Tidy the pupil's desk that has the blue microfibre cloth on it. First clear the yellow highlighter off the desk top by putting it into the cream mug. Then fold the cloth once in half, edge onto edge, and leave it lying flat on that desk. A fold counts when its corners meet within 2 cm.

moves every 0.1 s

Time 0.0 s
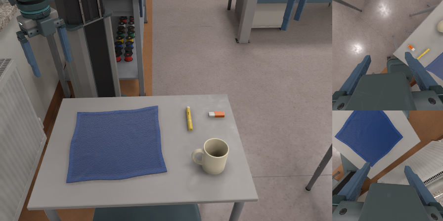C543 R428611407500600500432500427080e423548432 L599611468499600500432500427080e581548486

R500498501 L500498501
R500498500499501500500 L498498501500500499500
R500498499498502499494 L494498501500500497500
R500498496496504498500 L487498501500500493500
R501498492493506498488 L481497501500501490500
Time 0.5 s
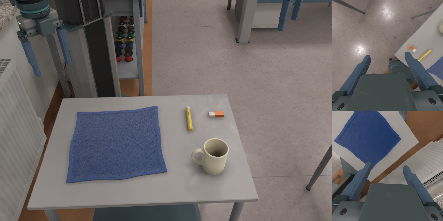C543 R428611406502600496429498430069e422548433 L596611468506600500432504427080e576548486

R502497488490509497500 L474495499499502487500
R503496486489510496494 L469493497498503485495
R502494485489511495500 L464491494497505484500
R502493485488511495494 L460489490495508485496
R502492485488511495500 L455490489493512489500
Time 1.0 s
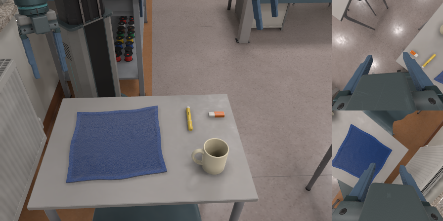C543 R430609397507597475416492446056e421548437 L577607464532594493428519433071e546548489

R502491486488511495493 L450492489491517494492
R502490486488511495500 L452495493488521502500
R501488486489511495494 L458497499486524510493
R501487486489511494500 L459493503484524511500
R501486486488511494494 L454487501482522506496
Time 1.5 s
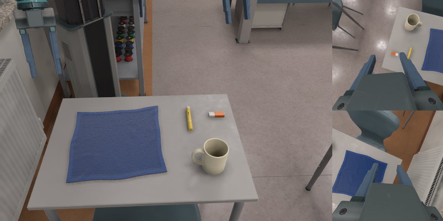C543 R431603389509589455406492466038e421548442 L553604461515590459407500464052e529548505

R500485486488511494500 L448483500483518500500
R500484486489511493495 L445482499486515496496
R499485487490510493500 L448483499488513495500
R499485488490508494500 L454484500489512496500
R500488491492506496500 L467487501491510498500
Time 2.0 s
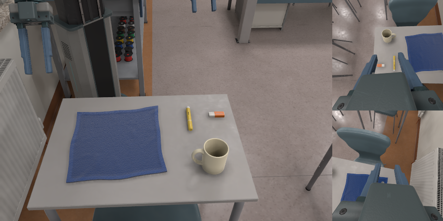C543 R431596382509577437401499484032e421548445 L526596461507577437401500489048e510548521

R500492495495504497500 L480489502493508499500
R500495498497502498500 L492492501495505500500
R499497500499501499497 L498496501498502501497
R500498501499501500497 L500499501499501501497
R500499501500500500497 L500499501500500500497
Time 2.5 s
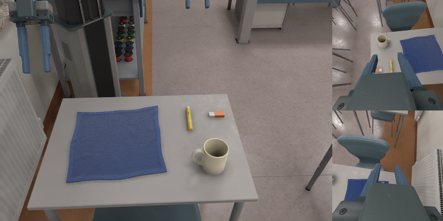C543 R431595380508575434401500488032e421548446 L523594461503573432400500496046e508548525

hold
hold
hold
hold
R500500501 L500501502
R500503501e501504500 L500504502e500504500
